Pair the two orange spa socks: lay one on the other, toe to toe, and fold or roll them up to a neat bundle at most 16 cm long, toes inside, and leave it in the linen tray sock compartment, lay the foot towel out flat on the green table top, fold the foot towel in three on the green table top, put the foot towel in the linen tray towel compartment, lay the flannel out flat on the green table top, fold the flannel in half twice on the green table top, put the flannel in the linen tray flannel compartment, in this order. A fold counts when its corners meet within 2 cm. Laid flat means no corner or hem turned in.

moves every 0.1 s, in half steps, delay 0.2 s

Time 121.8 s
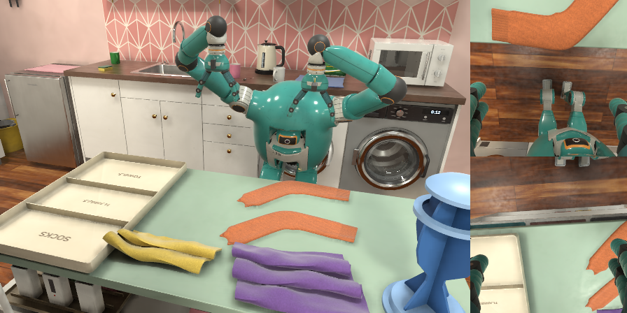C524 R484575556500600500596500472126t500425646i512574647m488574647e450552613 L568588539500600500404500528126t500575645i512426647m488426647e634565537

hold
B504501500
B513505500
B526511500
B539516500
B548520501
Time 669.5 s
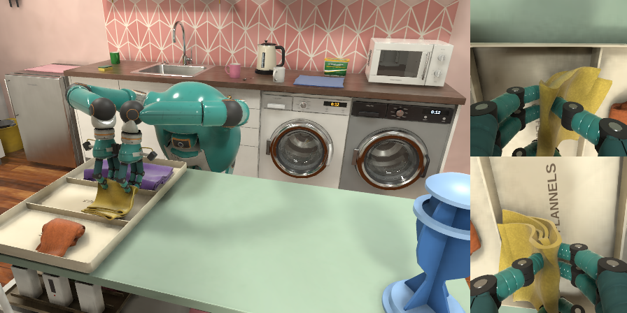C524 R401630487499598481531518593006t500488643i512511645m488512646e357577559 L420630481489598484470481407006t500509642i512486646m488487646e495580516

R506516521508500497500 L507518521508500497500
R506514519 L506516519
R505514518503500499500 L507514517
R504512515 L506512514
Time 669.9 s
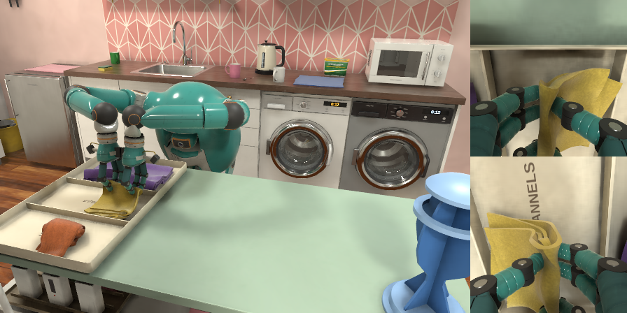C524 R402634492501599486532513594006t500489643i512511645m488512646e356579559 L421634486491599490469487406006t500509642i512486646m488487646e497582515

R503510512 L504510511
R502508510 L503506508
R501506507 L503504508
R500504504
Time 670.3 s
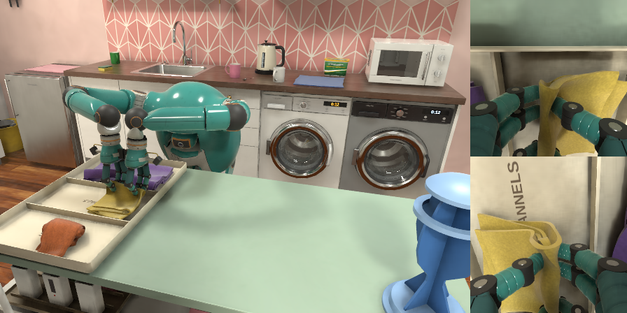C524 R403637495501599487532512594006t500489643i512511645m488512646e354580559 L422637489491599490469488406006t500509642i512486646m488487646e499583515

hold
hold
L500502500
R500504500498500499500
R500506500496500500500 L501506498497500501500
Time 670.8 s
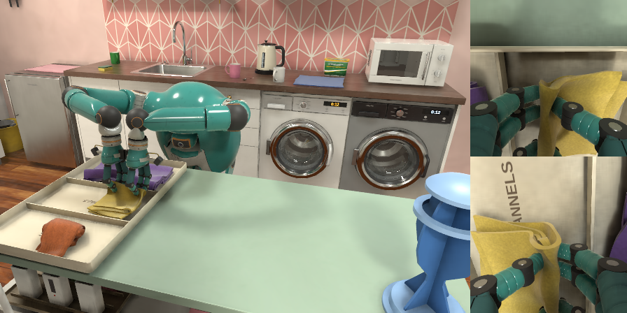C524 R404638496501599487532512594006t500489643i512511645m488513646e353580560 L423637490491599490469488406006t500509642i512486646m488487646e500583515

R500506500495502502500e498492504 L501508498495500502500
R500508500495502502500 L501508498495500502500e508494502
R500508500495502502500 L501508498494502504500
R496510498494502504500 L499508497492502503500
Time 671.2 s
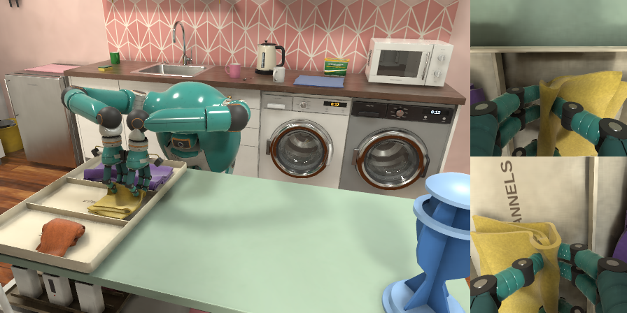C524 R404639496501599485532514594006t500489643i512511645m488512646e353579560 L422639490490599488469486406006t500509642i512486646m488487646e500583515

R497508496494502504500 L502508496493500501500
R497508496495502502500 L502508496495500502500
R499508497495502502500 L500508496495500502500
R499510497493502501500 L500510496495500502500
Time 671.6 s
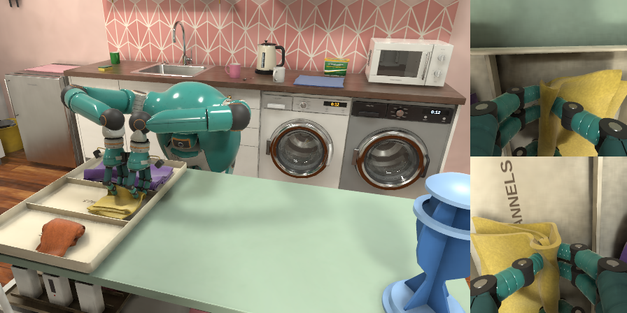C524 R403641496498598480533519593006t500489643i512511645m488512646e352579561 L422640489489598483468480407006t500509642i512486646m488487646e502583515

R497510496495502502500 L499510497495500502500
R497510496496500503500 L499508497496500503500
L500506496497500501500m500519491
L500504496
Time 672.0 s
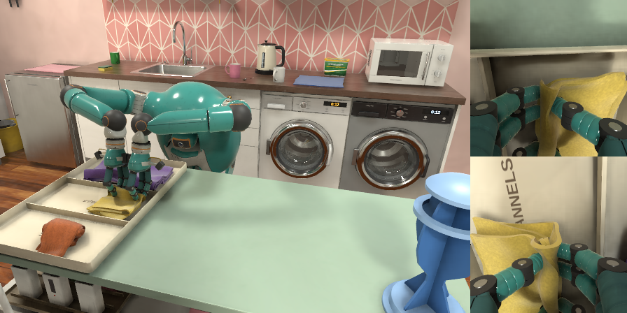C524 R403642495497597476534524591006t500488643i512511645m488512646e351579561 L422642489487597479468476408006t500509642i512486646m488487646e503583515

hold
R498506499500502500500
hold
R498506499500500500500
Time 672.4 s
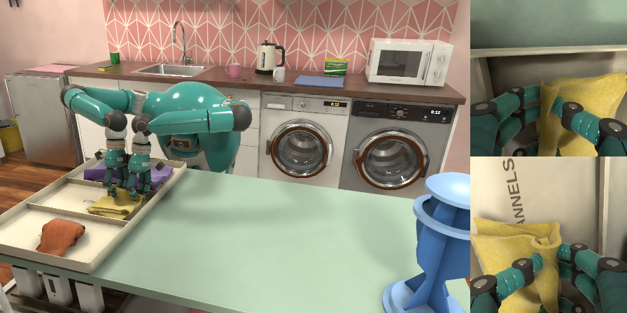C524 R403642495497597475533525591006t500488643i512511645m488512646e352579561 L422642488487597478469475408006t500509642i512486646m488487646e503583515

hold
R498506499500502500500 L500502496500502500500
L500500496500504500500
R498504499499504502500 L498500495500504500500
R498504499499508502500 L498500495497506501500
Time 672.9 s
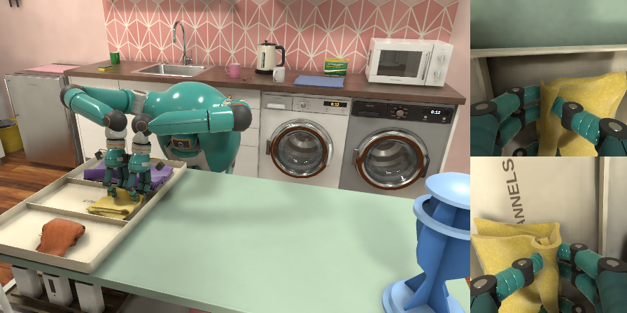C524 R403642495497597474534525591006t500488643i512511645m488512646e351579561 L422642488486597478468475409006t500509642i512486646m488487646e503583515

R498502499500508500500 L498500495497508501500
R498502499500508500500 L499500493499508502500
R498502499499510502500 L497500492500508500500
R500502500499510502500 L497500492498508499500
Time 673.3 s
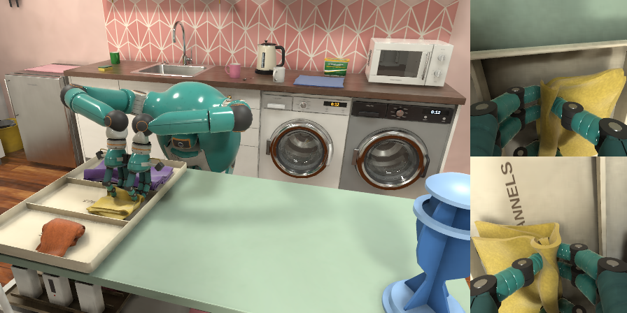C524 R403642495495596474538526589006t500488643i512511645m488512646e352579561 L422642488485596477464473411006t500509642i512486646m488487646e503583515

R500502500499508502500 L497500492497508501500
R498502499497508501500 L497500492499508502500
R498502499498510499500 L497502492499508502500
R498502499500508500500 L496502494497508501500
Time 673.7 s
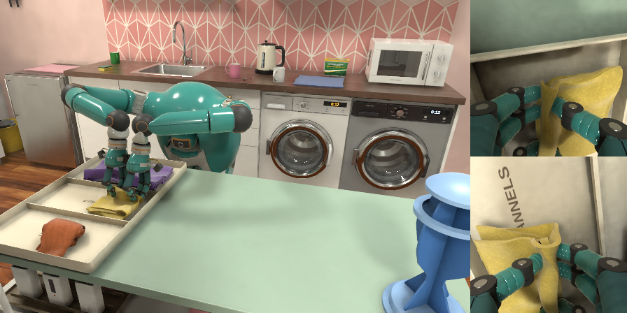C524 R403642495492596473543527586006t500488643i512511645m488512646e353578561 L421641486483596477459472413005t500509642i512486646m488487646e504584515

R498502499500506500500 L498502495498506499500
R500500500499504502500 L497502496500504500500
hold
R500502500500502500500
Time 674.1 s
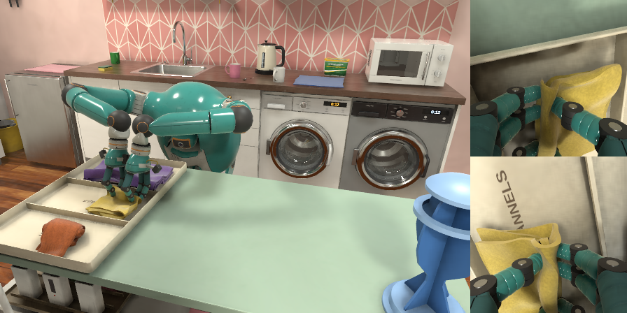C524 R403642495491596473548528583006t500488643i512511645m488512646e353578561 L420641485482596477454471416005t500509642i512486646m488487646e504584515

hold
hold
R497502501
R496500500 L498500499
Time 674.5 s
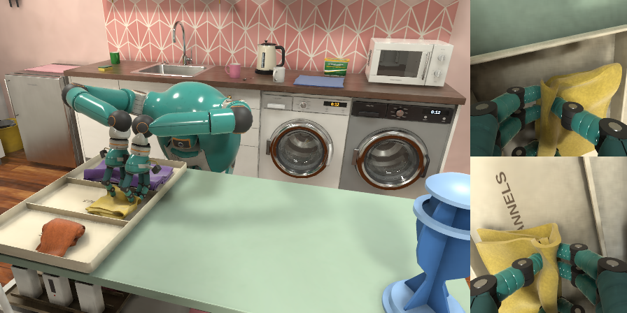C524 R403642495490596473549528583006t500488643i512511645m488512646e353578560 L420641485481596478454471416005t500509642i512486646m488487646e504585515

R493500501497500501500 L495500502497500501500
R492500503 L495500502
R491500505 L494500504497500501500
R492498503499502502500 L492498503
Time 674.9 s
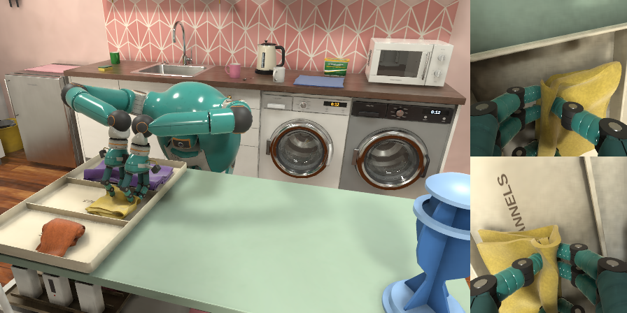C524 R402642495490595472548529583006t500488643i512511645m488512646e353578561 L419641485481595477454471416005t500509642i512486646m488487646e503584515

R492498503 L492498503497502501500
R492498503497500501500 L495498502
R494498504 L495500502499500502500
L495500502
